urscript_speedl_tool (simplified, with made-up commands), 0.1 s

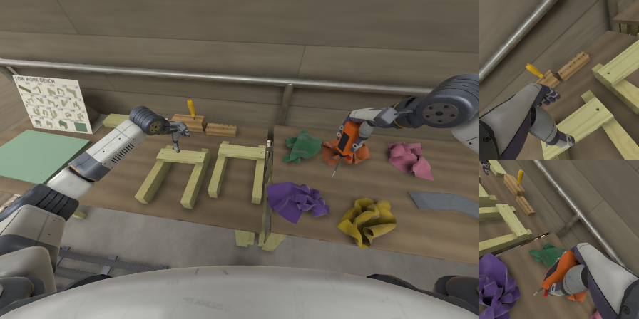R 332 358 353, -1 100 0, -26 0 97, 38, tips 12 16 128, 21 69 129, 2 68 125, -10 42 58, -22 41 53. L -258 515 504, -1 100 0, -19 0 -98, 84, tips 15 2 125, 21 -96 126, 4 -96 125, -12 -97 122, -27 -96 107. Base. Head 0 52. Camera 684, 0 79 62, 100 0 0

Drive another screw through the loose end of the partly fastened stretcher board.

right: speedl(in_tool([0.000, 0.000, 0.000, 0.00, 0.00, 0.00]), a=5)
right: rq_move(195)
right: set_thumb([0.000, 0.000, 0.000])
right: set_index([0.000, 0.000, 0.000])
right: set_middle([0.000, 0.000, 0.000])
right: set_ring([0.000, 0.000, 0.000])
right: set_little([0.000, 0.000, 0.000])
left: speedl(in_tool([0.000, 0.000, 0.000, 0.00, 0.00, 0.00]), a=5)
left: rq_move(33)
left: set_thumb([0.000, 0.000, 0.000])
left: set_index([0.000, 0.000, 0.000])
left: set_middle([0.000, 0.000, 0.000])
left: set_ring([0.000, 0.000, 0.000])
left: set_little([0.000, 0.000, 0.000])
set_base([-0.009, -0.051, -0.10])
set_head([0.00, 0.00])
